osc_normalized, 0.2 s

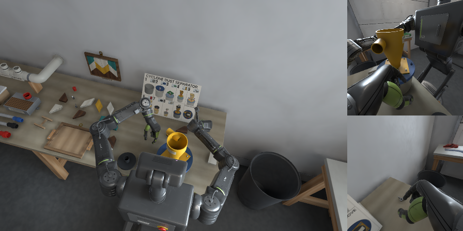R 655 -151 142, 59 17 -79, 24 -97 -2, 14, tips 15 26 124, 15 67 125, 6 44 74, -10 40 66, -22 39 59. L 382 150 212, -56 9 -82, 29 95 -9, 22, tips 15 -21 124, 15 -73 125, 6 -43 74, -10 -40 66, -21 -40 59. Base. Camera -229 -60 1314, 60 8 -80, 23 -97 7

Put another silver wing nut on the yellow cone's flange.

[0.111, -0.115, -0.236, -0.017, 0.032, -0.159, 0.70, 0.000, 0.000, 0.000, 0.000, 0.000, 0.000, 0.000, 0.000, 0.000, 0.000, 0.000, 0.000, 0.000, 0.000, 0.000, 0.000, 0.000, 0.000, 0.000, 0.000, 0.000, 0.54, 0.000, 0.000, 0.000, 0.000, 0.000, 0.000, 0.000, 0.000, 0.000, 0.000, 0.000, 0.000, 0.000, 0.000, 0.000, 0.000, 0.000, 0.000]
